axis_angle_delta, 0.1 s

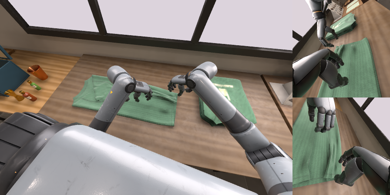R 522 -16 92, -6 -10 -99, 47 87 -12, 39, tips 17 19 123, 26 75 125, 6 75 125, -15 75 121. L 406 150 97, -4 4 -100, -65 76 6, 39, tips 17 -19 123, 26 -75 125, 6 -75 124, -15 -75 121. Base. Head 20 58. Camera 115 24 615, 50 18 -85, 34 -94 0

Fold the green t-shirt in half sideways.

right position: 0.3 0.2 -0.3; rotation: 0.22 -0.06 0.97 8.2; gripper: 3.9; thumb: 0.0 0.0 0.0; index: 0.0 0.0 0.0; middle: 0.0 0.0 0.0; ring: 0.0 0.1 0.0
left position: -0.1 -3.7 -0.4; rotation: -0.12 -0.09 -0.99 6.3; gripper: 4.0; thumb: 0.0 0.0 0.0; index: 0.0 0.0 0.0; middle: 0.0 0.0 0.0; ring: 0.0 0.0 0.0
base: 0.0 0.0 0.0
head: -0.1 0.0
